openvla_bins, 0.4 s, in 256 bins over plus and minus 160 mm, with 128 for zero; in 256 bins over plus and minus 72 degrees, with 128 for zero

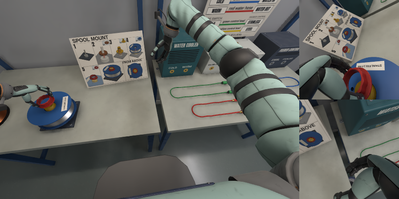R 29 -201 556, -68 68 27, 52 19 84, 50, tips 13 8 105, 20 71 105, 5 71 106. L -495 2 536, 0 56 83, -44 74 -51, 52, tips 13 -8 104, 20 -73 106, 5 -73 105. Base. Camera 609, 1 -56 -83

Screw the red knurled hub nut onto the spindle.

128 128 128 128 128 128 156 128 128 128 128 128 128 128 128 128 121 136 136 128 127 127 120 128 128 128 128 128 128 128 128 128 128 128 128
